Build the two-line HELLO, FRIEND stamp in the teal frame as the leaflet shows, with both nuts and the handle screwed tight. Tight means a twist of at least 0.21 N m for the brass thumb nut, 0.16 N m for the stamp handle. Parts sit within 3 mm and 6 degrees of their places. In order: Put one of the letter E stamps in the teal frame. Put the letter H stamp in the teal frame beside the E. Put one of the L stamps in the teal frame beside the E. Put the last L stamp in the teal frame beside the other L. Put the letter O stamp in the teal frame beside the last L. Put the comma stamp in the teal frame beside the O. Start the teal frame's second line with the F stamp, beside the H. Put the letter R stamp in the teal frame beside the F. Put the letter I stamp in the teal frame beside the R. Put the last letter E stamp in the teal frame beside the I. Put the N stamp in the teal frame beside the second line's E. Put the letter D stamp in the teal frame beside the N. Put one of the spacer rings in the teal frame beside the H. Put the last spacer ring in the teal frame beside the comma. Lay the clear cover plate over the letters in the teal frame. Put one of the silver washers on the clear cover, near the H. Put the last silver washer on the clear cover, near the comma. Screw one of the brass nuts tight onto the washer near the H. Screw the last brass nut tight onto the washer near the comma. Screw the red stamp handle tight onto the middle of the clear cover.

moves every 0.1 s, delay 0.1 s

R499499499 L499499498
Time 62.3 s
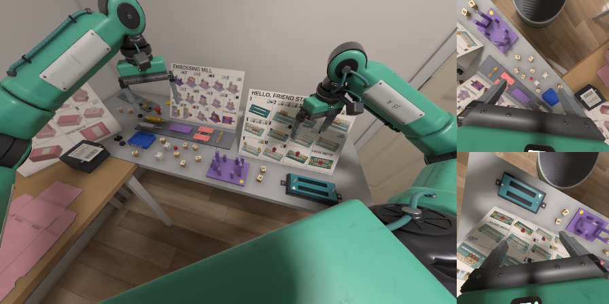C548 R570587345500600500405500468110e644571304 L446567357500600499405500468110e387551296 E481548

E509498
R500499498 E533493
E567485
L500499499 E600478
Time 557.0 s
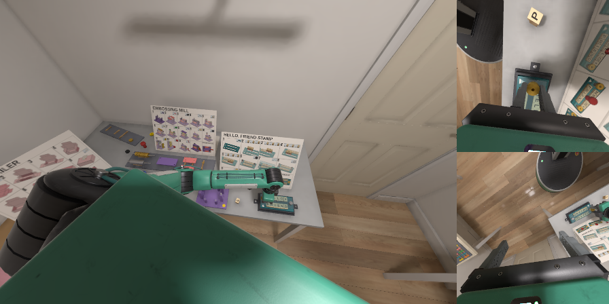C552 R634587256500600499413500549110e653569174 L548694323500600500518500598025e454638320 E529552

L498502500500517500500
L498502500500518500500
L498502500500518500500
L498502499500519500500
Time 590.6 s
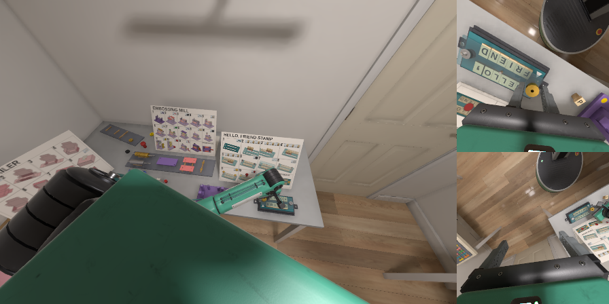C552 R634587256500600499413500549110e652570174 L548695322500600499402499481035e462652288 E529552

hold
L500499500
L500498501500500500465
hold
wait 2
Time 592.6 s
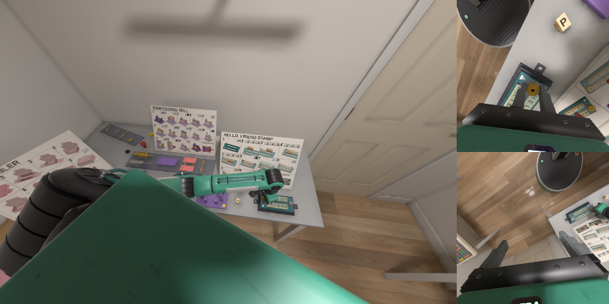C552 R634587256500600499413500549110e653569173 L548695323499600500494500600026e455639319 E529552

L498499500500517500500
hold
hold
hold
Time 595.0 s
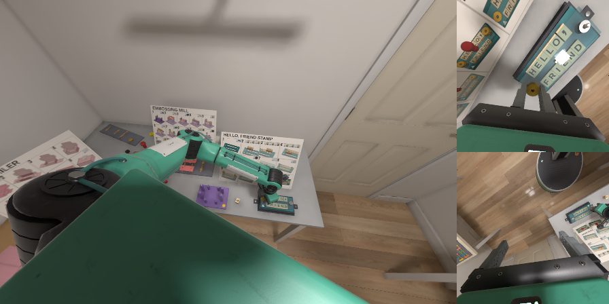C552 R634587256500600499413500549110e652569173 L548695323500600500524500403025e463611346 E529552

hold
hold
hold
L499499500500500500515
L499499500500500500510
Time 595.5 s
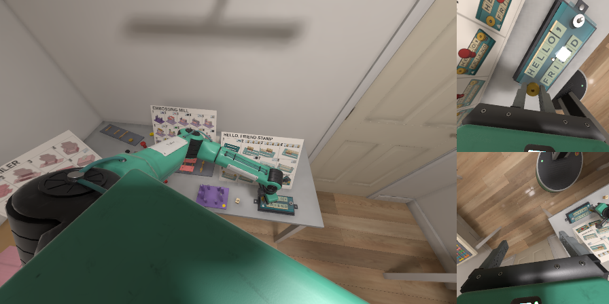C552 R634587256500600499413500549110e652569173 L548695323500600500522500402025e463611346 E529552

hold
hold
L498499499500494499500
L498499499500484499500
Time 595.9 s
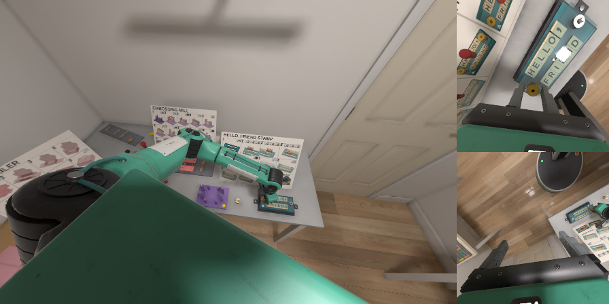C552 R634587256500600499413500549110e652569173 L548695323500600500522500402035e463611346 E529552

L498499499500470500500
L499499500500458500500
L498500500500450500500
L499499500500448500500
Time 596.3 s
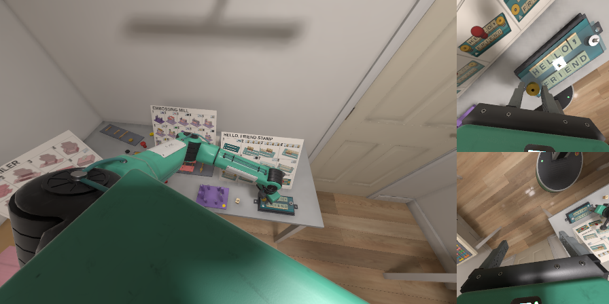C552 R634587256500600499413500549110e652569173 L548695322500600500559500419035e461615343 E529552

L499499499500448500500
L499500499501447500500
L499500499501447500500
L500499499500448500500
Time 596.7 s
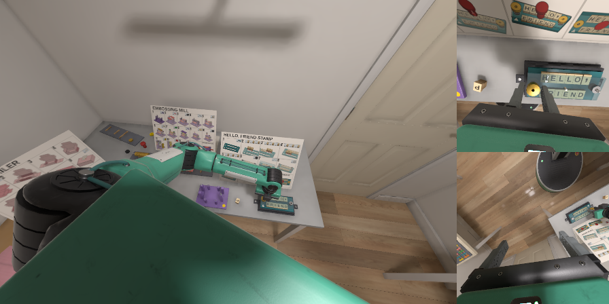C552 R634587256500600499413500549110e652569173 L548695322500600500599500483035e458622338 E529552

L499499500500448500500
L499500500500447500500
L499499499500447500500
L499499499500448501500
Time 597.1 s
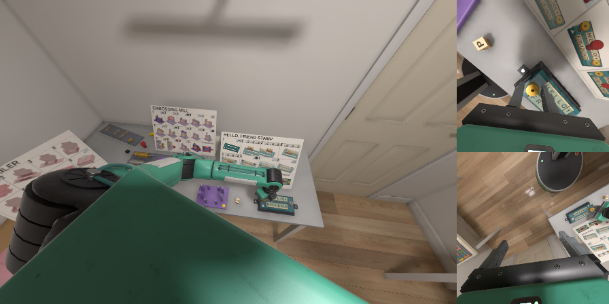C552 R634587256500600499413500549110e652569173 L548695322500600500582500557035e455630330 E529552

L498499499501448501500
L498500499501448500500e500515480
L499500499500448500500
L499500500500447500500
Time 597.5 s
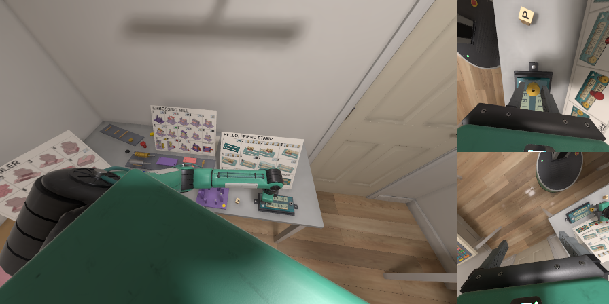C552 R634587256500600499413500549110e652569173 L548695322499600500519500598035e455637321 E529552

L499499500501447500500
L499499499501448500500
L499499499500448500500
L499499500500448500500
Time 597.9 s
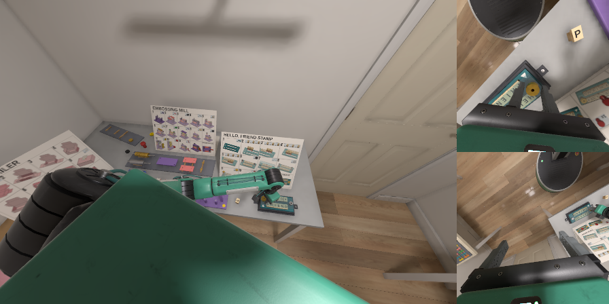C552 R634587256500600499413500549110e652569173 L548695323499600500445500583035e456644310 E529552

L499499500501447500500
L499500500501447500500
L499500499500454500500
L499499499500464500500e509506480
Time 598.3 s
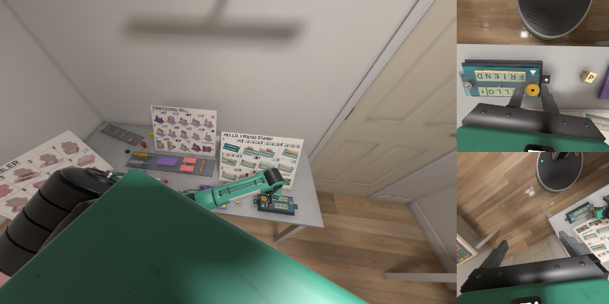C552 R634587256500600499413500549110e652569173 L548695323500600499402500521035e459650296 E529552

L498499499501477500500
L499499500501490500500
hold
hold
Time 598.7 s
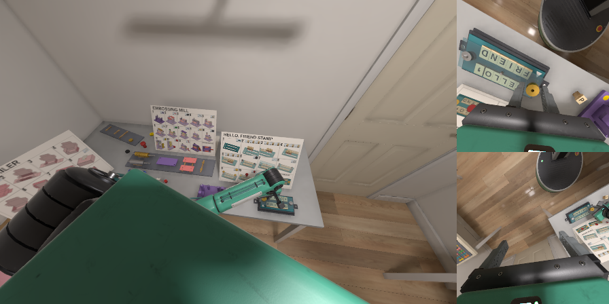C552 R634586256500600499413500549110e652570174 L548695323500600499401500484035e461652290 E529552

hold
L498500500
L498500500500500500465
hold
hold
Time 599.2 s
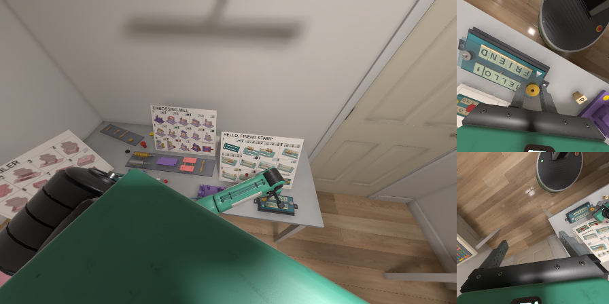C552 R634586256500600499413500549110e652569174 L548695323500600499401499484026e461652290 E529552

hold
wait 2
L499499500500511500500
L499499500500523500500
L499499500500537500500
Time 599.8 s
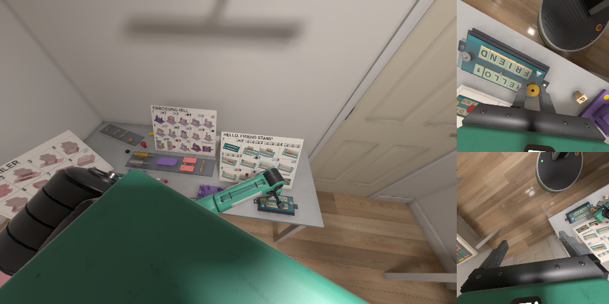C552 R634586256500600499413500549110e652570174 L548695323499600499401499490025e461652291 E529552

L499500500500547500500
L499500500500551500500
L498500500500552500500
L498500500500552500500
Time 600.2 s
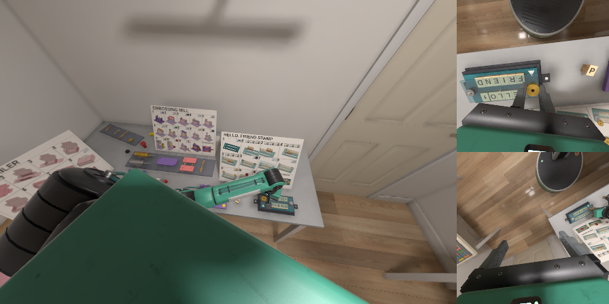C552 R634586256500600499413500549110e653569174 L548695323499600500414499550025e458648302 E529552

L498500500499552500500e495483533
L499500500499552500500
L499500500500553500500
L499500500500553500500
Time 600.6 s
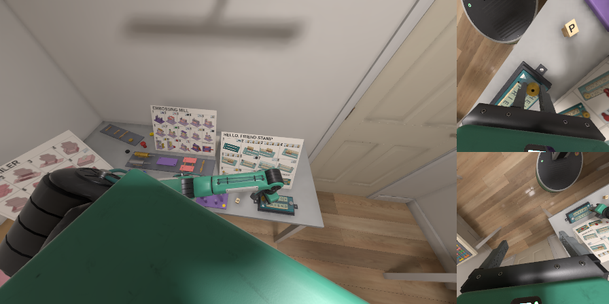C552 R634586256500600499413500549110e653569174 L548695323499600500473500596025e455642315 E529552

L499500500500552500500
L499499500500552500500
L499499500499552500500
L499499500499552500500
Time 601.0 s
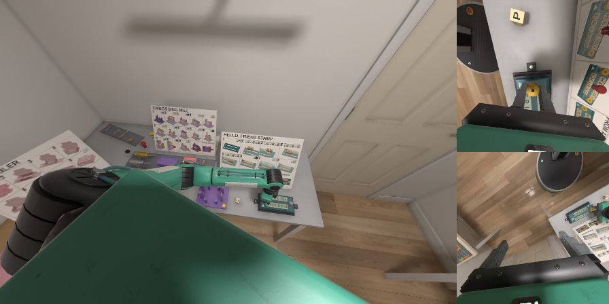C552 R634586256500600499413500549110e653569174 L548695323499600500548500588025e455634326 E529552

L499499500500552500500
L498500499500553500500
L499500499500553500500
L499500499500552500500
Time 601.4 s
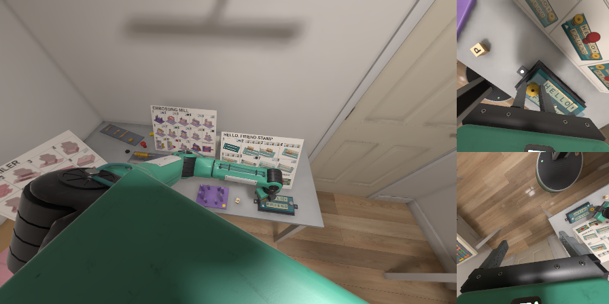C552 R634586256500600499413500549110e652569173 L548695322500600500595500530025e457627334 E529552

L499500499500552500500
L499499499500552500500
L499499499499552500500
L499499499499553500500
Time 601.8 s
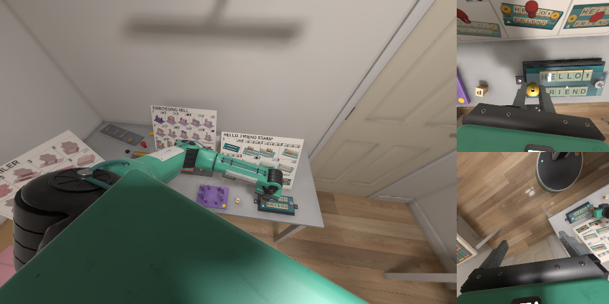C552 R634586256500600499413500549110e653569173 L548695322500600500589500455025e459619340 E529552

L499499499500551499500
L499499500500542499500
L499499500499530500500
L499499500499516500500
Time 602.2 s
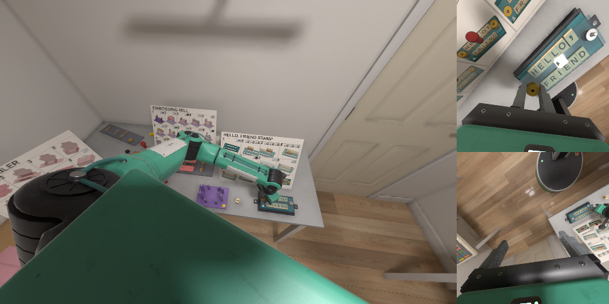C552 R634586256500600499413500549110e652569173 L548695322500600500538500408025e462612345 E529552

hold
L499499500500501500500
hold
hold
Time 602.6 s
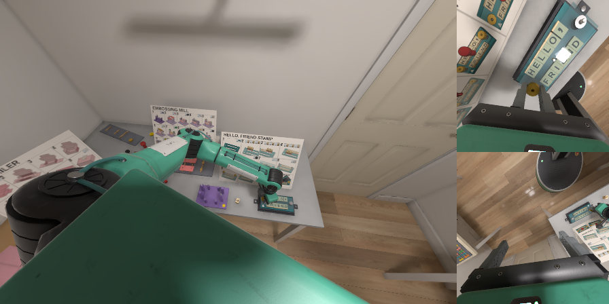C552 R634586256500600499413500549110e652569173 L548695323500600500524500403025e463611346 E529552

L499499500500500500514
L499499500500500500510
hold
hold
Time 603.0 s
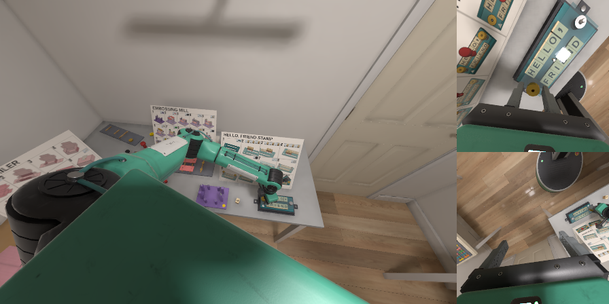C552 R634586256500600499413500549110e652569173 L548695323500600500524500403035e463611346 E529552

L499499499500498500500
L499499499500489499500
L499499499500478499500
L498500500500464500500
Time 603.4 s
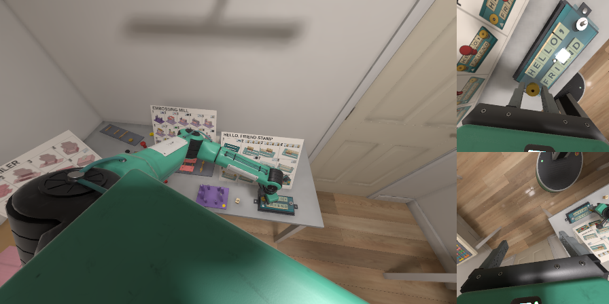C552 R634586256500600499413500549110e652569173 L548695322500600500530500405035e463611345 E529552

L499500500500453500500
L498500500500448500500
L499499500500447500500
L499499500500448500500
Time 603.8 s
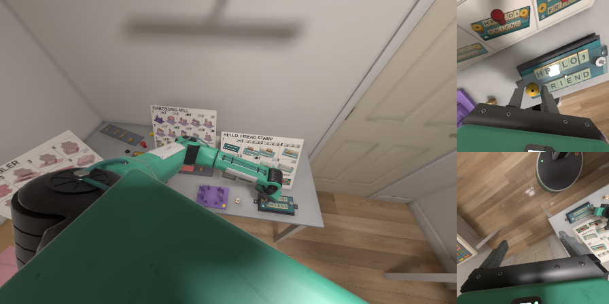C552 R634586256500600499413500549110e652569173 L548695322500600500581500441035e460617341 E529552

L499500500501448500500
L499500500501447501500
L499499499500447500500
L499499499500448500500
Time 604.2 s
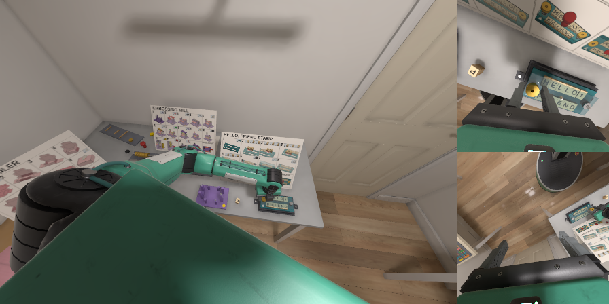C552 R634586256500600499413500549110e652569173 L548695323500600500599500514035e457625335 E529552

L498499499500448500500e498515484
L499499499501447500500
L499500500501447500500
L499500499500448500500
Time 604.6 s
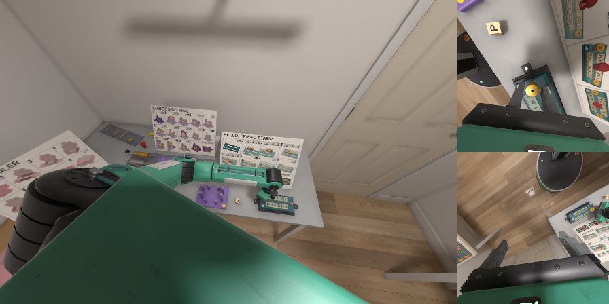C552 R634586256500600499413500549110e652569173 L548695323500600500561500580035e455632328 E529552

L499500499500448500500
L499499499500448500500
L498500500501447501500
L499500500501447500500
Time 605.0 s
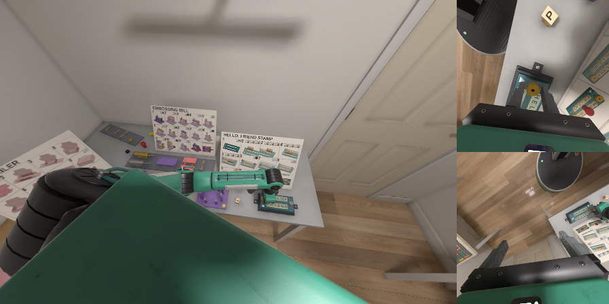C552 R634587256500600499413500549110e652569173 L548695323500600499488501599035e455640318 E529552

L499500499500448500500
L499499499500448500500
L499499500501448500500
L499499500501447500500
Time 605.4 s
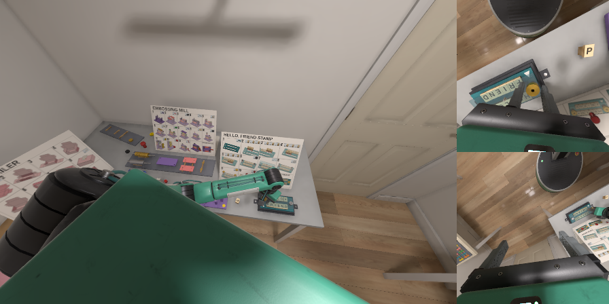C552 R634587256500600499413500549110e652569173 L548695323499600499422500562035e457647305 E529552

L500499499500449500500e512509472
L499499499500458500500
L499498500501470500500
L498499500501484500500
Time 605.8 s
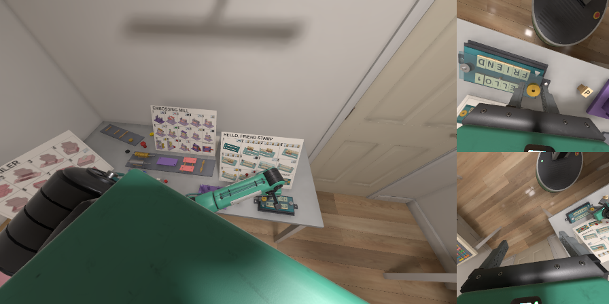C552 R634587256500600499413500549110e652569174 L548695323500600499400500490035e461652291 E529552

hold
hold
hold
L499499499
L500500499500500500465
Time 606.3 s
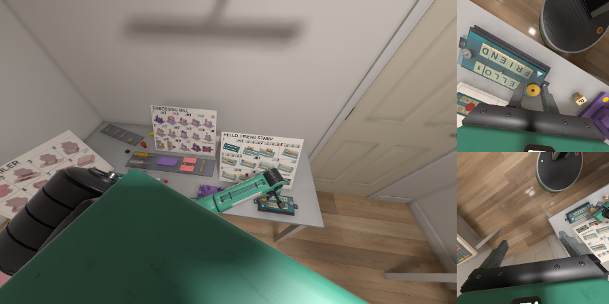C552 R634587256500600499413500549110e652569174 L548695323500600500402500482035e461652290 E529552

hold
hold
hold
hold
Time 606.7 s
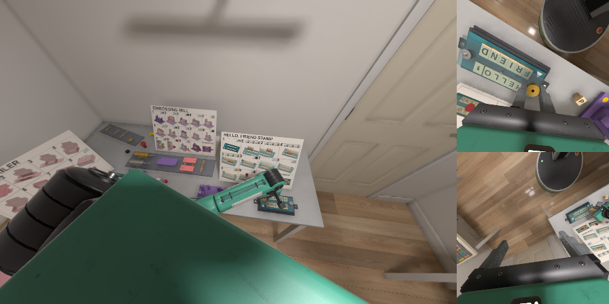C552 R634587256500600499413500549110e653569174 L548695323499600500402499482025e462652290 E529552

hold
L499499500500511500500
L499499500500523500500
L499499500500537500500
L499499500500547500500
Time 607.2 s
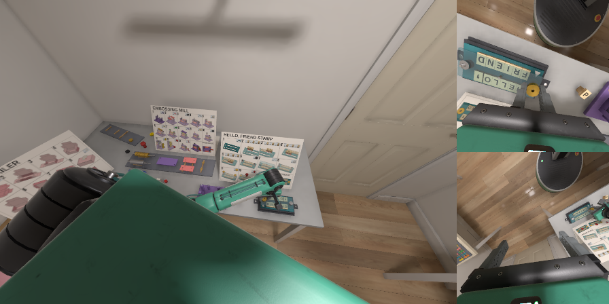C552 R634587256500600499413500549110e653569174 L548695323499600500400499504025e461651293 E529552

L499499500500552500500
L499499500499552500500
L499499500499552500500e494484534
L499499500499552500500
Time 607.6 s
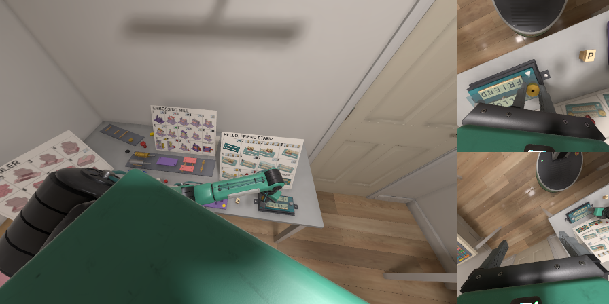C552 R634587256500600499413500549110e653569174 L548695323499600500430499571025e457647305 E529552

L499499500500553499500
L499499500500553499500
L499499500500552500500
L498499499500552500500
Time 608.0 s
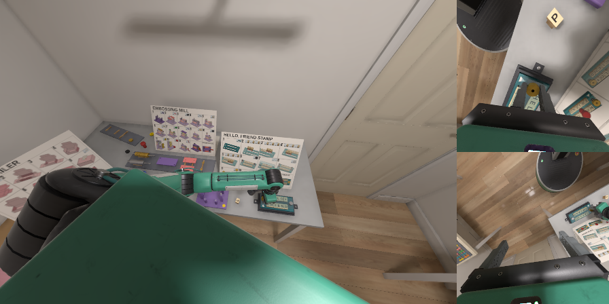C552 R634587256500600499413500549110e653569173 L548696322499600500499500600025e455640318 E529552

L498499499500552500500
L498499499499552500500
L499499500499553500500
L499498500500553500500
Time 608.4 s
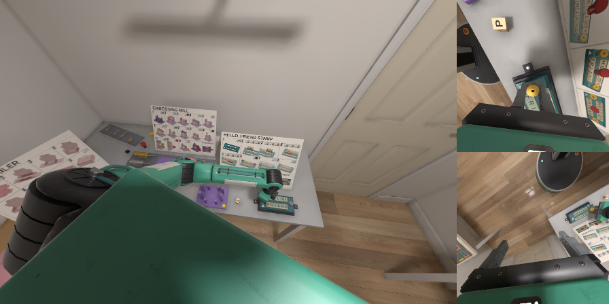C552 R634587256500600499413500549110e652569173 L548696322500600500569500572025e455632328 E529552

L499499500500552500500
L499499500500552500500
L499499500500552500500
L498499500500552500500
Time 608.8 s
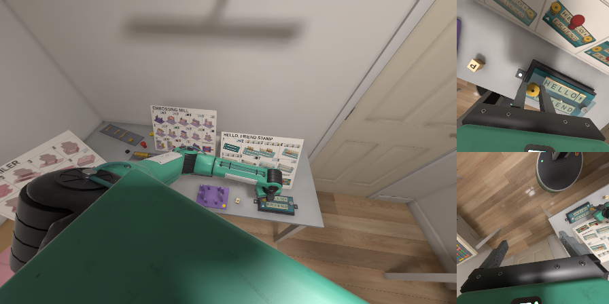C552 R634587256500600499413500549110e652569173 L548696322500600500600500504025e457625336 E529552

L498499500500552500500
L499499499500553500500
L499498500500553500500
L499498500499551500500
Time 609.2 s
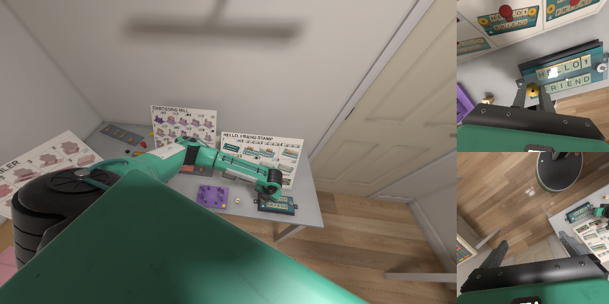C552 R634587256500600499413500549110e652569173 L548696322500600500574500433025e460617342 E529552

L499498500500541500500
L499498500500530500500
L499498500500516500500
hold
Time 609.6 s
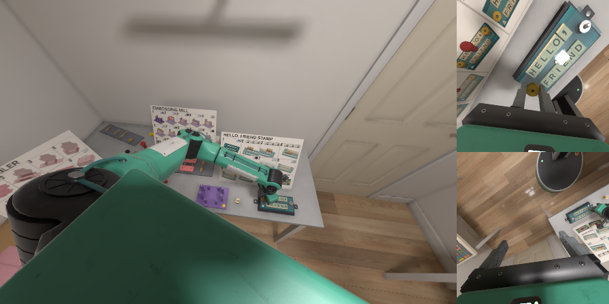C552 R634587256500600499413500549110e652569173 L548696322500600500528500404025e463611345 E529552

L499498500500501500500
hold
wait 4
L499497500
hold
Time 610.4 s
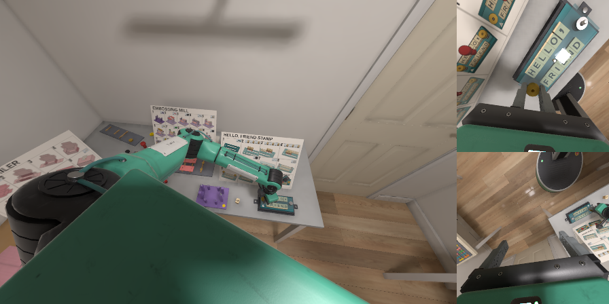C552 R634587256500600499413500549110e652569173 L548696323500600500527500404025e463611346 E529552

hold
hold
L499498500500500499515
L499498500500500499510
hold
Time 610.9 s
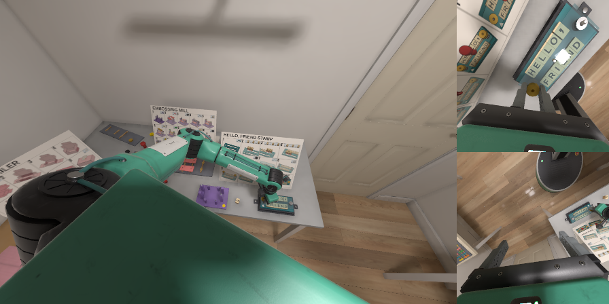C552 R634587256500600499413500549110e652569173 L548695323500600500527500404025e463611346 E529552

hold
L499500499500494500500
L499500499500484500500
L499499499500471500500
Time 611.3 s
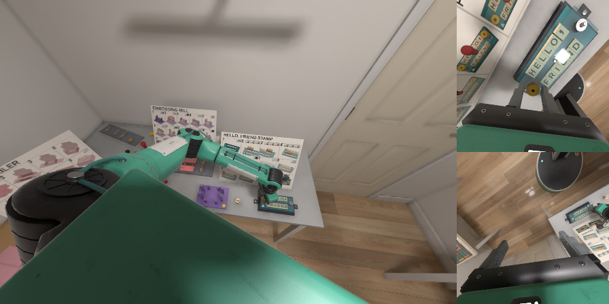C552 R634587256500600499413500549110e652569173 L548695323500600500530500405035e463611346 E529552

L498499500500459500500
L498500500500451500500
L499500500500448500500
L499500499501448500500
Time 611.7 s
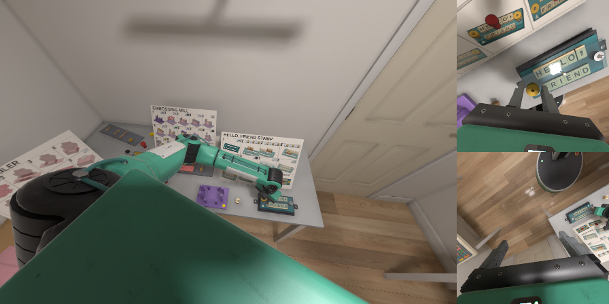C552 R634587256500600499413500549110e652569173 L548695323500600499576499434035e460616342 E529552

L498499499501448500500
L499499499500448500500
L499499500500448500500
L499500500500448500500e498515486
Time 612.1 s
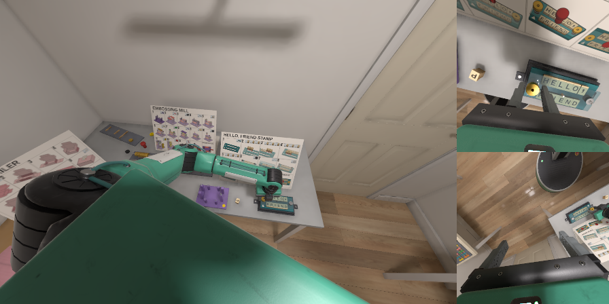C552 R634587256500600499413500549110e652569173 L548695322500600500600500505035e457624336 E529552

L499500500500448500500
L499500499500448501500
L499500499501449501500
L499499499501449500500
